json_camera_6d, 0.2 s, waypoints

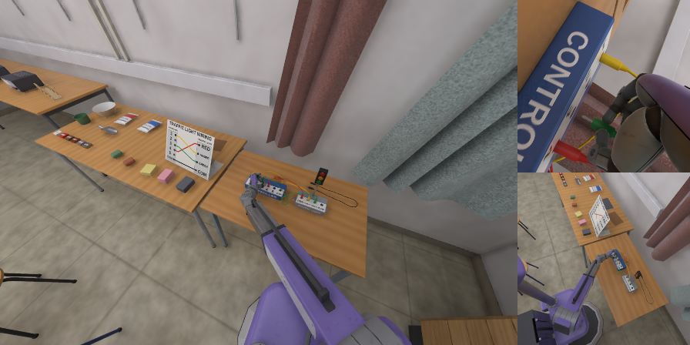R 33 44 1080, 79 -19 58, -55 -64 54, 0, tips 18 35 104, 19 58 104, 6 34 77, -8 30 70, -17 31 62. Base. Head 23 49. Camera 926, 0 -66 -75
{"arm": {"position": [0.033, 0.044, 1.080], "rotation": [-0.269, 0.745, 0.610, -0.552, -0.639, 0.536], "gripper": 0.000, "thumb": [0.018, 0.035, 0.104], "index": [0.019, 0.058, 0.104], "middle": [0.006, 0.034, 0.077], "ring": [-0.008, 0.030, 0.070], "little": [-0.017, 0.031, 0.062]}, "base": [0.000, 0.000, 0.000], "head": [0.401, 0.849]}

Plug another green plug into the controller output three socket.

{"arm": {"position": [0.033, 0.048, 1.084], "rotation": [-0.237, 0.742, 0.628, -0.552, -0.634, 0.541], "gripper": 0.000, "thumb": [0.018, 0.036, 0.103], "index": [0.020, 0.055, 0.103], "middle": [0.006, 0.034, 0.078], "ring": [-0.008, 0.029, 0.068], "little": [-0.016, 0.031, 0.063]}, "base": [0.000, 0.000, 0.000], "head": [0.399, 0.849]}
